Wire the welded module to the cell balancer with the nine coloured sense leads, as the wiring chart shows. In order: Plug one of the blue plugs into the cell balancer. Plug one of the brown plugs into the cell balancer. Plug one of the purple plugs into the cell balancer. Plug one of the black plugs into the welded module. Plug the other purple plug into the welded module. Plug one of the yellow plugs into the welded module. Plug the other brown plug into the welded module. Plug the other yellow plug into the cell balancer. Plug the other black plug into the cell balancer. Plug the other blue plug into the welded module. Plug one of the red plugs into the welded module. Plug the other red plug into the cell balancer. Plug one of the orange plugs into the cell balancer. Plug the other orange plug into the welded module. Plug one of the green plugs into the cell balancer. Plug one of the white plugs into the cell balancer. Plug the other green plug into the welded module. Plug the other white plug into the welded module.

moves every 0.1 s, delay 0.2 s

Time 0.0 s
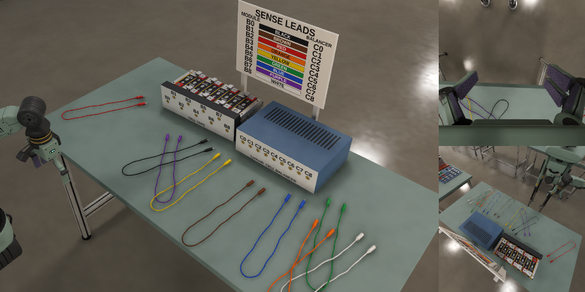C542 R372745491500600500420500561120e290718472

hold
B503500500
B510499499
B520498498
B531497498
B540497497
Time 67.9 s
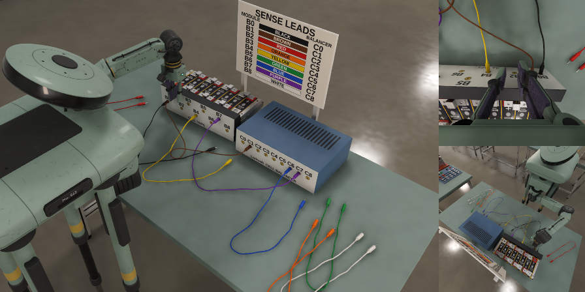C542 R461752603500600501418500558022e385711559

R533503458e513495504
R533503458499502500500e516495505
R534503457e519494506
R533503457499502499500e521494506
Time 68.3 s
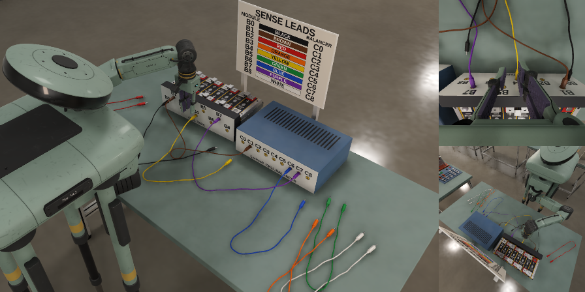C542 R476753586500600501420499560022e391709561

R533503455499502499500e524493506
R532503457500502500500e525492505
R532503457500502500500e530493505
R532504458499502500500e532494505
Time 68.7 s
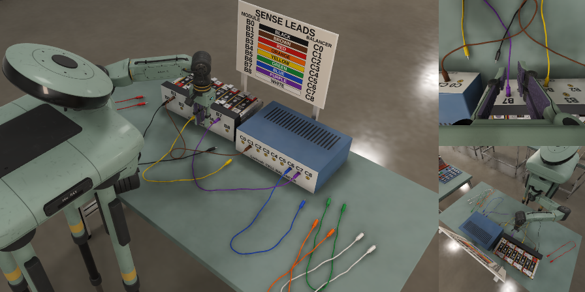C542 R491754567500600501422499562022e401705564

R532506458e536503508
R530512460e537514511
R526517465500501499500
R517519477
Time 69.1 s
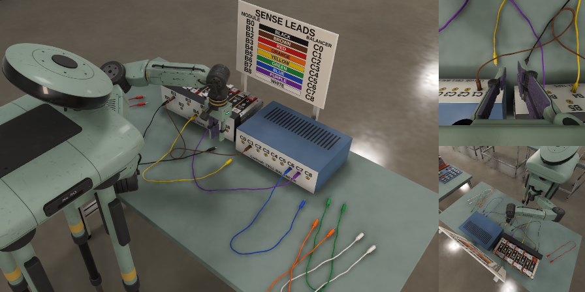C542 R504757550499600500423499563022e416706567

R508518489
R503511497
R501504500
hold
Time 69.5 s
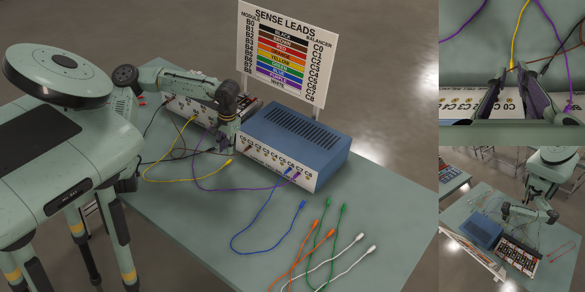C542 R509764543500600501423500564022e423709568

hold
R494505494
R488511487
R486514485499500500500
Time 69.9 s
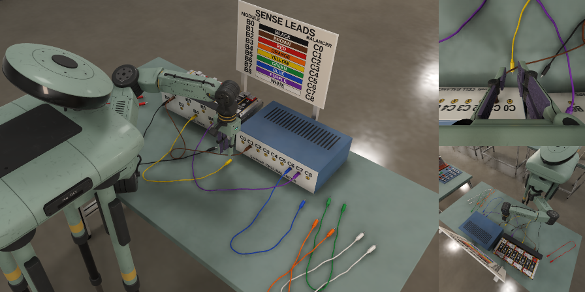C542 R509764543500600500423500564022e423709569

R486516485499499500500e492503500
R489519488
R493522493
R498523499
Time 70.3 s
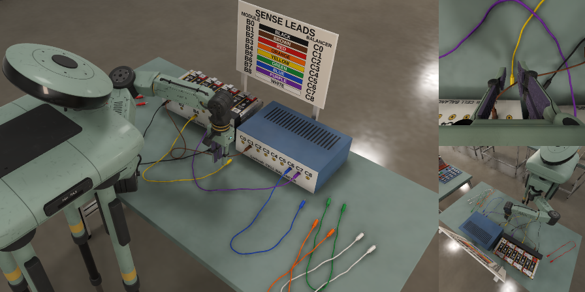C542 R503771536500600500423500564022e419711569

R503521505
R510513513
R515505518500499500500e509502501
R515502518
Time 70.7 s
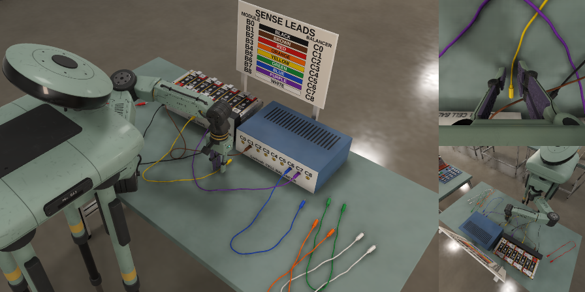C542 R504780538500600499423500564022e420716571

R513502515500500500500
R508502509
hold
hold
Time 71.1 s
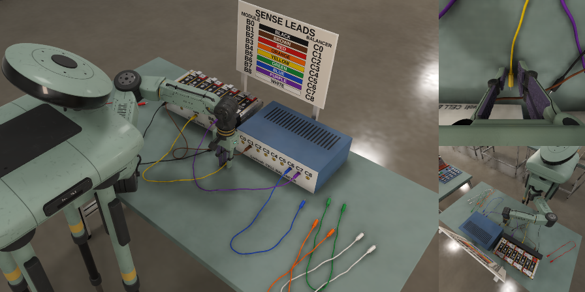C542 R509780544500600499422500563022e422716571

hold
R501503500
R502504500500500500490
R502504500500500500490
R502504500500500500490
R500504500500500500483
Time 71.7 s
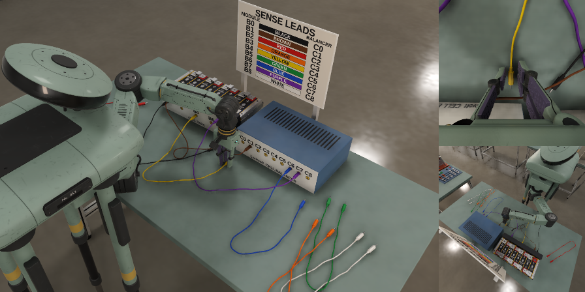C542 R509780544500600500422500563020e423716571

hold
hold
hold
hold
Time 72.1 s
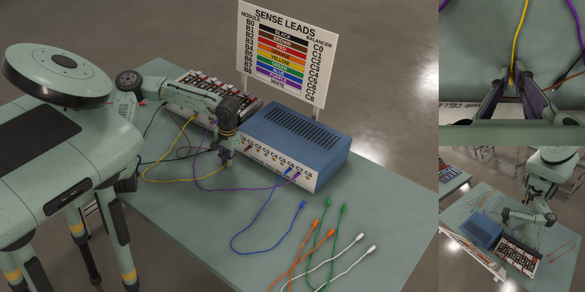C542 R510780544500600500422500563011e423717571

hold
hold
R495502494
R490502488
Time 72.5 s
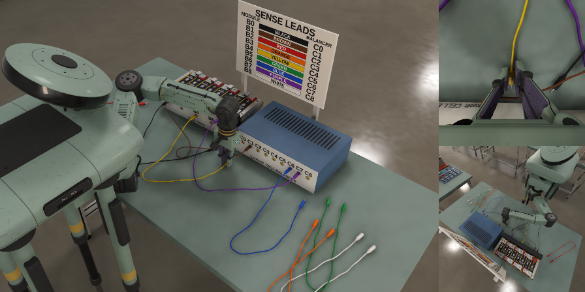C542 R510780544500600500422500563010e423717571

R487501485
R486500484e491496499
R487499485e492494498
R488496486
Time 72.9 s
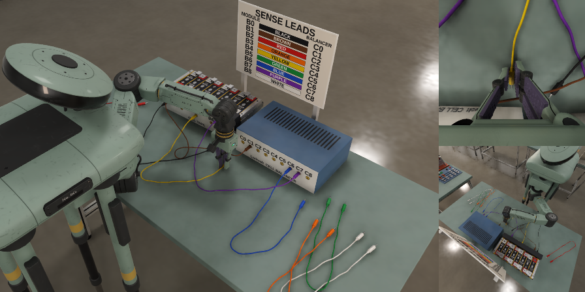C542 R506780539500600500422500563010e420716570

R493483491
R501470497
R516464497
R530465495e531482494
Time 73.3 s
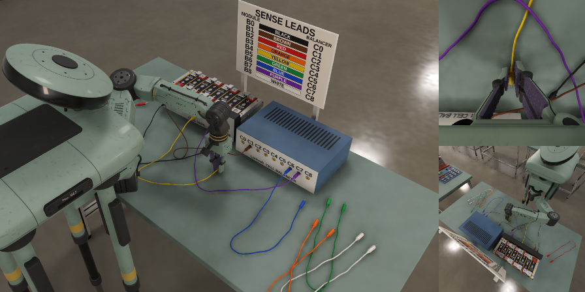C542 R502775535500600500422500563010e419712569

R542472492e543483493
R549481490e551498495
R553489490e556510495
R553496490500499499500
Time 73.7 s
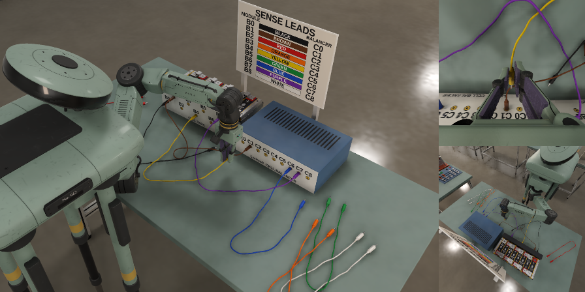C542 R516762532499600500422500563010e436707567

R552503489
R545511490
R530517493
R516518497
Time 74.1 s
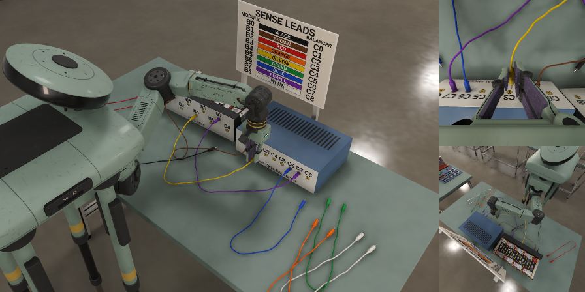C542 R538761528499600499422500562010e458711563

R505511499
R501505500
hold
hold
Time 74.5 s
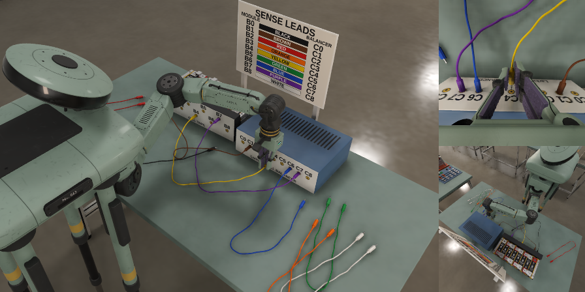C542 R544767527500600500422500562010e461714562

R502500503e500496499
R504500506
R506500508
R507500509
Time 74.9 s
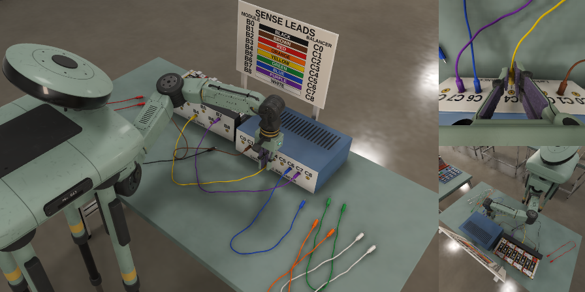C542 R545767528500600500422500562010e462713562

R508500510
R508500510
R505500508
hold
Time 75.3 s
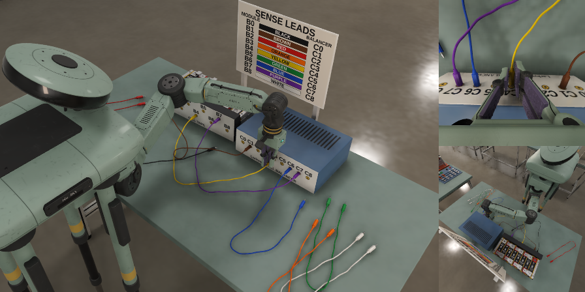C542 R548767531499600499422500562010e463714561

R501500502
R500500500
hold
hold
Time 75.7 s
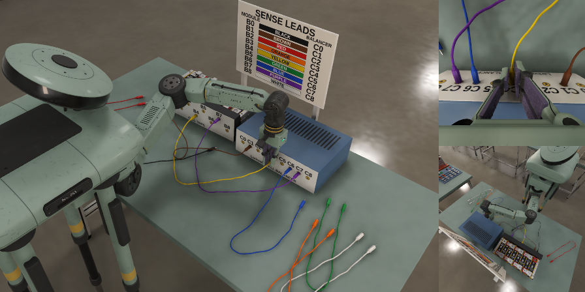C542 R548767532500600499422500562010e463714562

R499500501501500500514
R499500501501500500512
hold
hold
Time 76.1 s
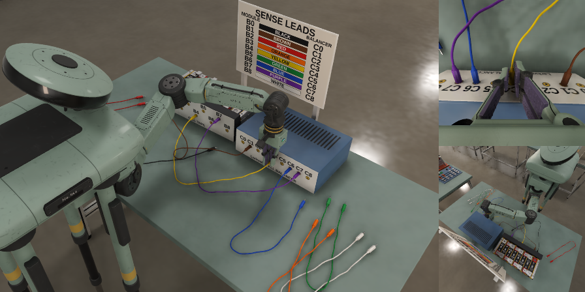C542 R548767532500600500422500562012e463714562

hold
hold
R497493501
R491479505500501500500
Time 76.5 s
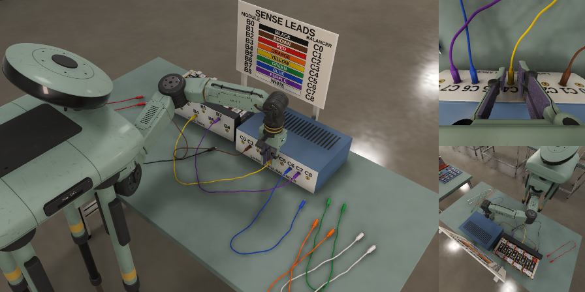C542 R548767532500600500422500562022e463714562

R478472511500505500500e477488506
R464476518500511500500e463489511
R455484524500516500500e453496515
R451491526500517500500e450503515
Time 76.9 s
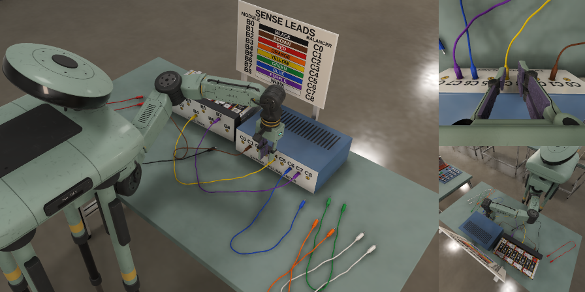C542 R543760534500600500424500565022e458711563

R449495527500517501500e448508514
R450496527500517501500e450508510
R450496527500517501500e449509507
R450497526500517501500e447502501
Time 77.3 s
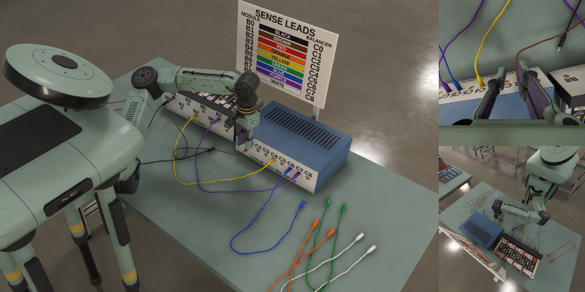C542 R520755546501600501444500583022e431712569

R451501526500516501500e446500497
R453505525500515501500e450506496
R462511520500511501500e461513497
R477515512500505501500e476513498
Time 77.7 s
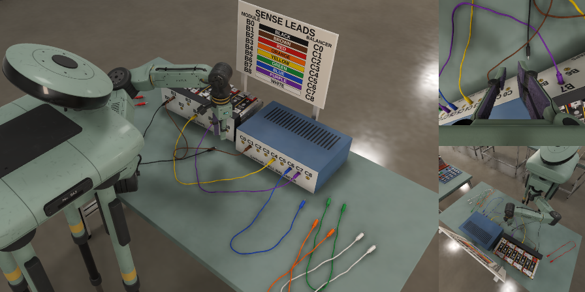C542 R502754555501600501463500593022e414713569

R489514506500502501500e488508499
R496507503
hold
hold
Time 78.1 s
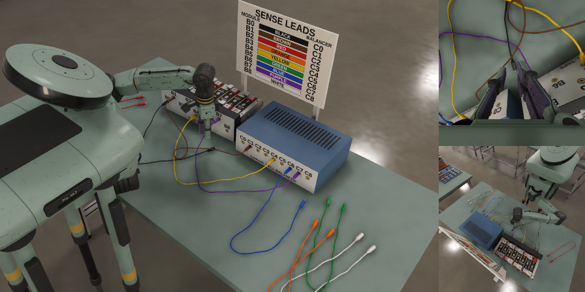C542 R490759561501600501473500596022e401718568

hold
R502499500500492500500
R504497501499484500500
R506496502499482501500
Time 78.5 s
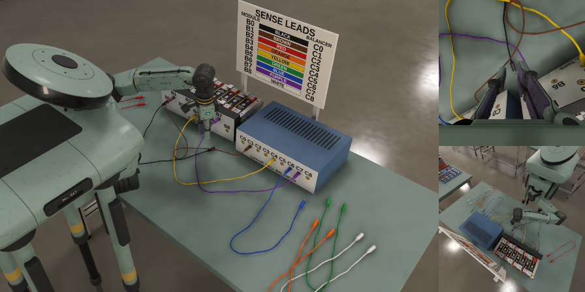C542 R490759561501600501469500595022e401717568

R506497502500484501500
R503498501500490500500
hold
hold
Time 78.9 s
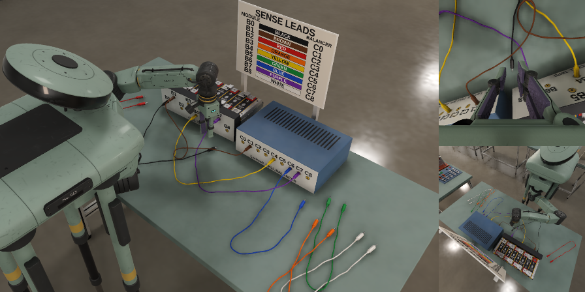C542 R492758562500600500449500586022e404715568

hold
R502509501
R503518503e501506502
R503524503
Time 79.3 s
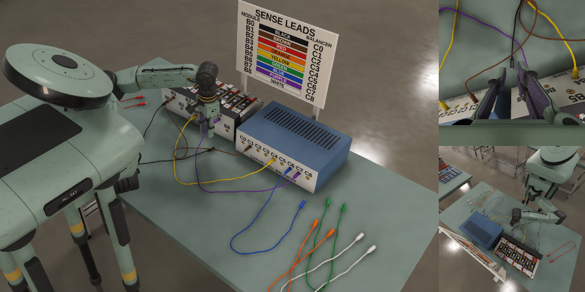C542 R492759562500600500448500586022e404716568

R503524503
R503524502
R502524502
R501524501
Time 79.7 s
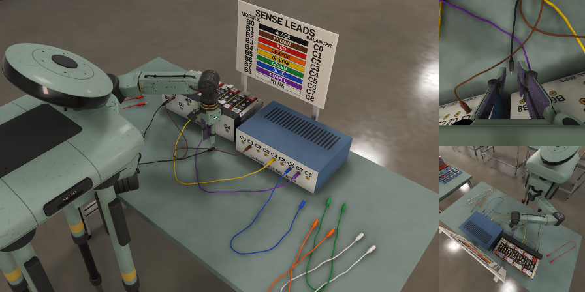C542 R494770563500600500449500586022e404720569

R500524499e499508501
R496519496
R493512495
R494505496
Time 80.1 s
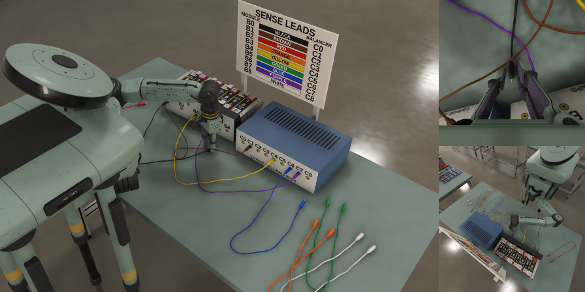C542 R494779563500600500449500586022e404724570

hold
R499502500500500500478
hold
hold
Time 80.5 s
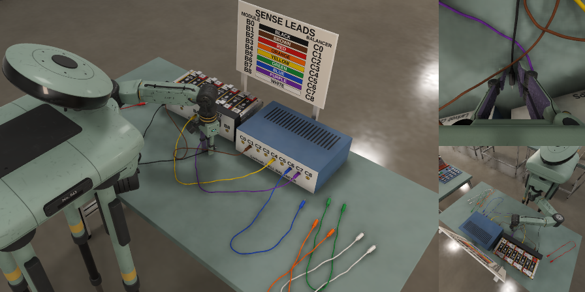C542 R492780562500600500449500586022e402725569

hold
hold
hold
hold
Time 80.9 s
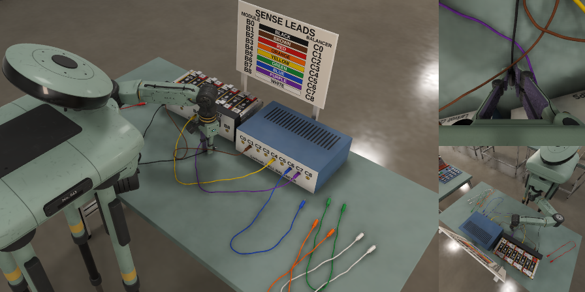C542 R492780562500600500449500586011e402725569

hold
hold
hold
R496495498
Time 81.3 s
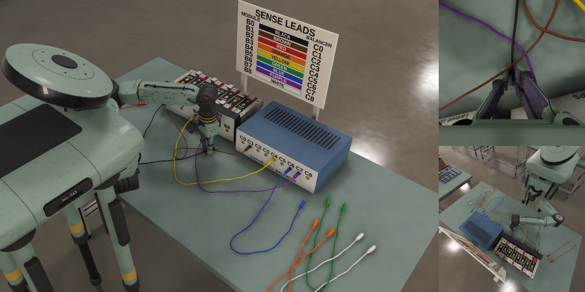C542 R492780562500600500449500586010e402725569

R492487496
R494476496
R498468499
R502460500e505477496
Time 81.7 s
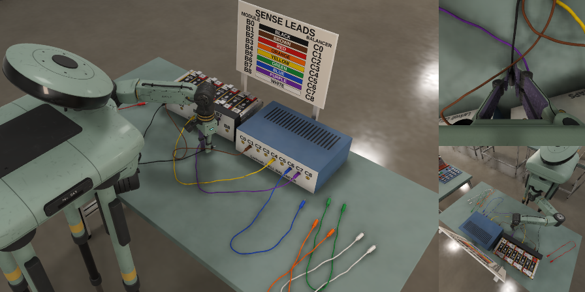C542 R490777561500600500449500586010e400724569

R506455497500499501500
R519461491500493501500
R534475485500487500500
R543492481500484500500e543482501
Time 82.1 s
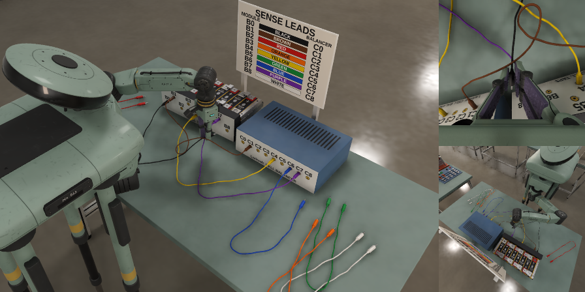C542 R491759560500600500447500585010e402715567

R543505480500483500500e542487500
R538517483500484499500e537496501
R530525487500487499500e528504502
R519527491500492499500e517508503
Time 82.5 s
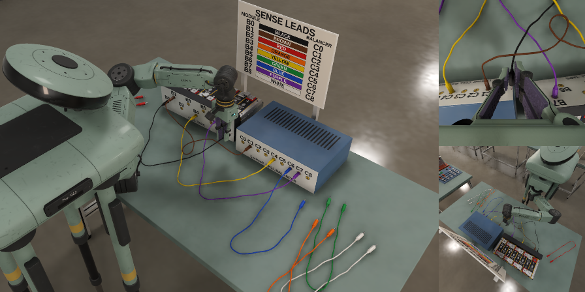C542 R509757552499600500429499570010e419708568

R509522496e507509503
R502511499e500506502
R500504500e498502501
hold
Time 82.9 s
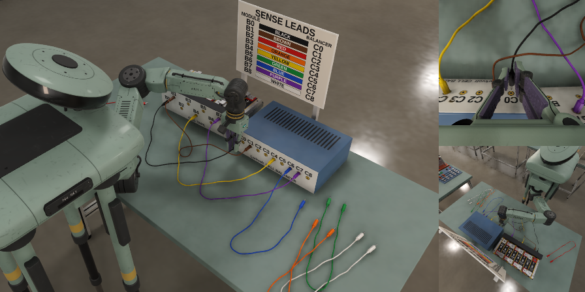C542 R516767549500600500422500563010e428710569

hold
R503500504
R507499507
R508500509
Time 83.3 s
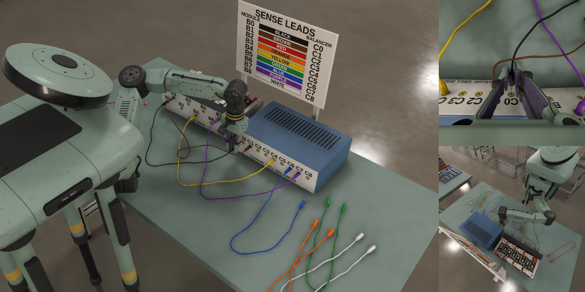C542 R516767550500600500422500563010e428710569

R508500509
R508500509
R509501511500500499500
R506501508
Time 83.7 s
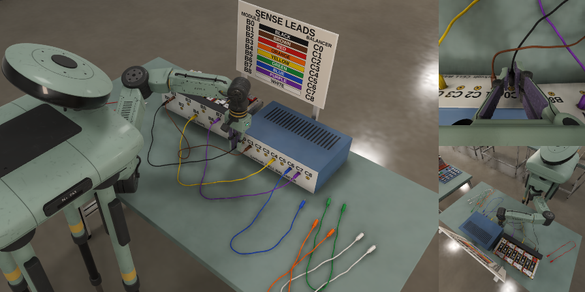C542 R519767553499600500422500563010e430711569

hold
R502500502
R501500501
R500500501
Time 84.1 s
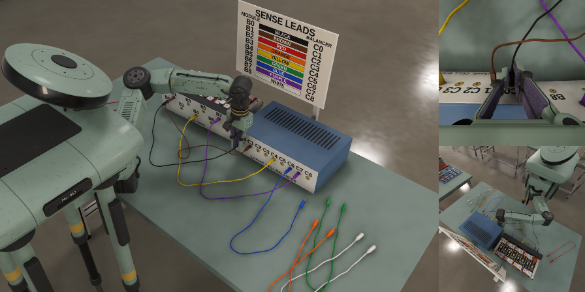C542 R520767554499600499422500563010e432712569

hold
hold
R500500501500500500514
R500500501500500500512
hold
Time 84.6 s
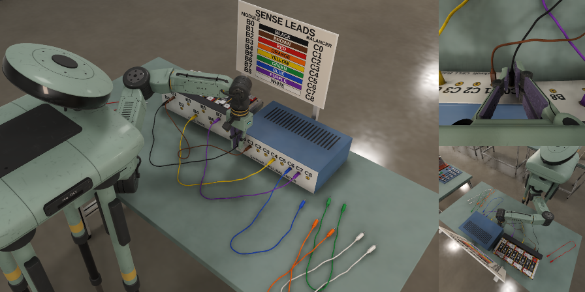C542 R520767554500600499422500563010e431712569

hold
hold
hold
R503494497
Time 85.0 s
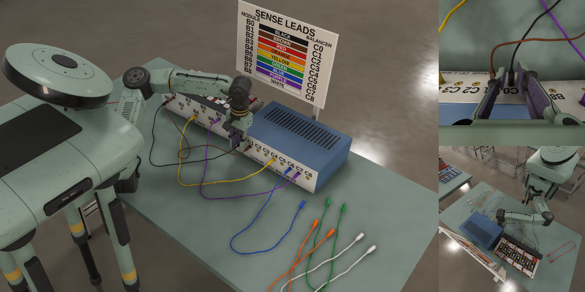C542 R520767555500600499422500563022e431712569

R507482492e508488495
R514477483501499500500e517484492
R523481471501498500500e528487491
R530489462500497500500e537490489
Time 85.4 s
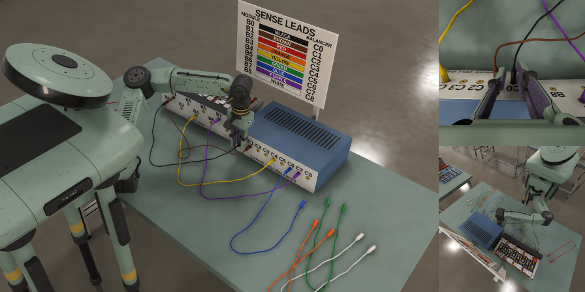C542 R522762552500600500422500563022e435708568

R533496459500497500500
R533501460500497500500e542509491
R533502460500497500500e543512489
R533503461500497499500e541505484
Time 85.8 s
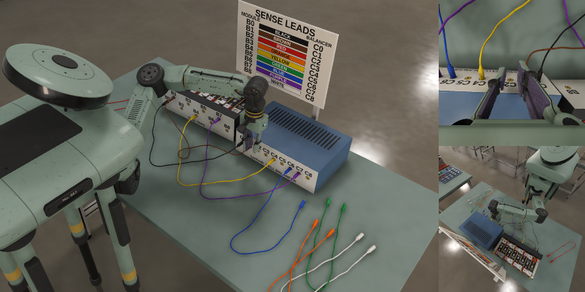C542 R534758539500600500420499560022e448705564

R533502461500497499500e539500480
R532502462500497499500e538499478
R532503461500497500500e536500476
R532503460500497499500e536501473
